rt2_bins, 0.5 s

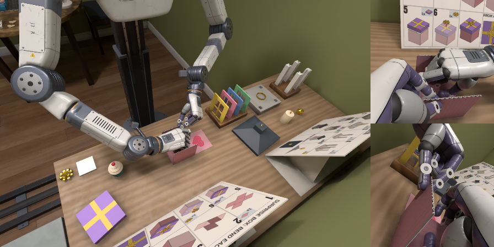R 478 -16 32, 2 50 -87, 3 87 50, 15, tips 17 26 106, 17 68 107, 6 44 74, -10 40 66, -21 39 59. L 433 -5 81, 8 -71 -70, -100 -9 -2, 0, tips 16 -43 124, 17 -53 125, 7 -45 62, -10 -42 56, -22 -41 51. Camera 796 -249 687, -48 36 -80, 50 86 8

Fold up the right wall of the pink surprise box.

0 128 124 140 130 129 128 213 129 127 128 128 128 128 128 128 128 128 128 128 128 128 128 128 128 128 128 128 128 255 127 129 129 128 128 128 128 128 128 128 128 128 128 128 128
